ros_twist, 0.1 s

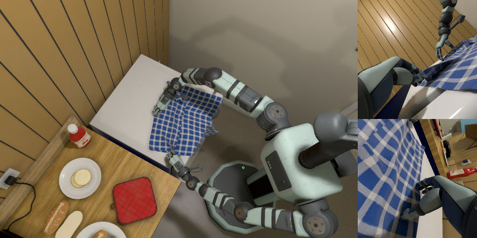R 463 -545 13, 18 -16 -97, 78 63 3, 75, tips 13 -5 104, 18 83 105, 3 81 105, -10 78 102. L 479 -280 27, 18 -76 -62, -39 52 -76, 0, tips 12 -40 104, 21 -44 106, 4 -37 104, -11 -38 102. Camera 609 90 1417, -15 -36 -92, -96 28 5

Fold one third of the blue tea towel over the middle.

right_twist: {linear: {x: -0.001, y: -0.002, z: 0.006}, angular: {x: 0.00, y: 0.00, z: 0.00}}
right_gripper: {position: 0.072}
right_thumb: {thumb_x: 0.000, thumb_y: 0.000, thumb_z: 0.000}
right_index: {index_x: 0.000, index_y: 0.000, index_z: 0.000}
right_middle: {middle_x: 0.000, middle_y: 0.000, middle_z: 0.000}
right_ring: {ring_x: 0.000, ring_y: 0.000, ring_z: 0.000}
left_twist: {linear: {x: 0.002, y: -0.002, z: 0.004}, angular: {x: 0.00, y: 0.00, z: 0.00}}
left_gripper: {position: 0.001}
left_thumb: {thumb_x: 0.000, thumb_y: 0.000, thumb_z: 0.000}
left_index: {index_x: 0.000, index_y: 0.000, index_z: 0.000}
left_middle: {middle_x: 0.000, middle_y: 0.000, middle_z: 0.000}
left_ring: {ring_x: 0.000, ring_y: 0.000, ring_z: 0.000}
